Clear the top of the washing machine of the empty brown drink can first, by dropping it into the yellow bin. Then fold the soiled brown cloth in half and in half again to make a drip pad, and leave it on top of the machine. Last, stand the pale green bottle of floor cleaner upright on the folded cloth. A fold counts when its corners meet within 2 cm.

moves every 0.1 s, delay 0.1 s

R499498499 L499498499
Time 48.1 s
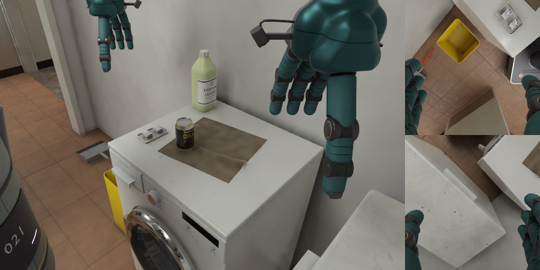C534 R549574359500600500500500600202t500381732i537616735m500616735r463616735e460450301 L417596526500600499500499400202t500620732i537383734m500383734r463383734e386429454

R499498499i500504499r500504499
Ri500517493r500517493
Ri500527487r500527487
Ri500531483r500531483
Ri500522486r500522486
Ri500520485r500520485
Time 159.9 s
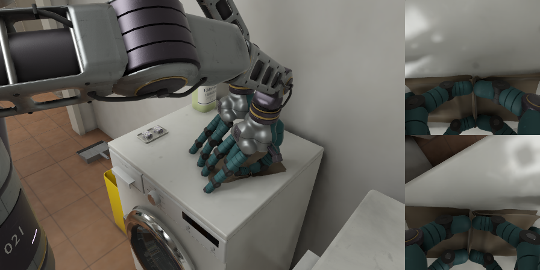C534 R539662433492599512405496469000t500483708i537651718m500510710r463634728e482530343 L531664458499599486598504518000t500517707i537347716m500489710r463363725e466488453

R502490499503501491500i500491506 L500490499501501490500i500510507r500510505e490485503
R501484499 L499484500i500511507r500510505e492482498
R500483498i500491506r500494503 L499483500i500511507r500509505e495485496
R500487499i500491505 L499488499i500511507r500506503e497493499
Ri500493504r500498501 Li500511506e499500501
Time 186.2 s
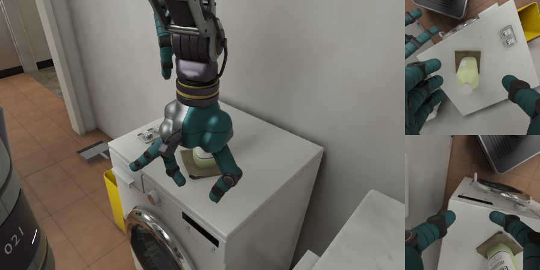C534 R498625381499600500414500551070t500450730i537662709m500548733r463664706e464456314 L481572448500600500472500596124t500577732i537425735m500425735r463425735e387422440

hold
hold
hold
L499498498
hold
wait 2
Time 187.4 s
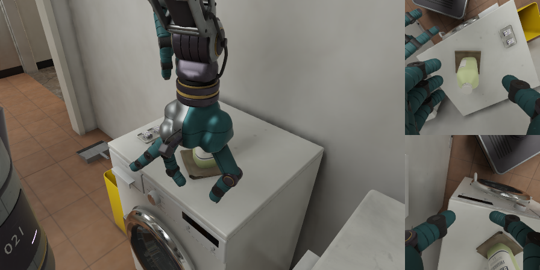C534 R498625381499600500414500551070t500450730i537662709m500548733r463664706e464456314 L480572448500600500472500596124t500577732i537425735m500425735r463425735e387422440

hold
hold
hold
hold
hold
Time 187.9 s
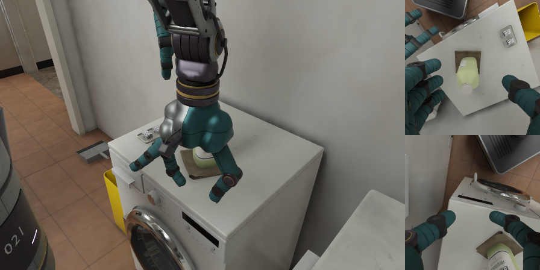C534 R498625381499600500414500551070t500450730i537662709m500548733r463664706e464456314 L480572448500600500472500596124t500577732i537425735m500425735r463425735e387422440

done
